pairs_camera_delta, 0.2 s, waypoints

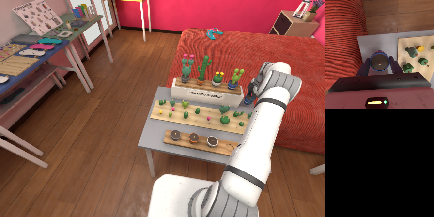R 563 -64 930, 1 64 77, -21 75 -62, 55. Base. Camera 752, 0 -64 -77

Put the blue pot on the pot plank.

position x=-1 y=-24 z=-33 rotation rx=-0.3 ry=+0.1 rz=+0.0 grip=-8 | base forward=+1 left=+0 turn_left=+0.0
